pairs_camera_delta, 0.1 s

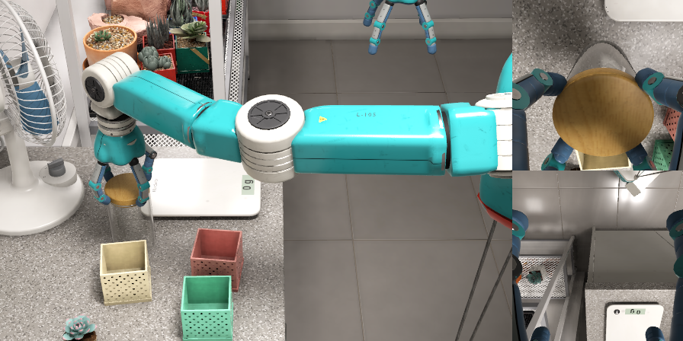R 257 -246 1537, 2 79 61, -72 44 -54, 126, tips 0 -73 123, 72 0 123, 0 72 123, -72 0 123. L -220 29 1428, -1 78 62, 72 -43 55, 70, tips 0 46 122, 40 0 123, 0 -37 123, -42 0 123. Camera 1029, -2 -79 -61

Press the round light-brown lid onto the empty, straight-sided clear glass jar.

R: position x=+0 y=+0 z=+0 | L: position x=+0 y=+0 z=+0 rotation rx=+0.0 ry=-0.1 rz=+0.1 grip=+3 thumb thumb_x=+0 thumb_y=+3 thumb_z=+0 index index_x=+2 index_y=+0 index_z=+0 middle middle_x=+0 middle_y=-2 middle_z=+0 ring ring_x=-3 ring_y=+0 ring_z=+0
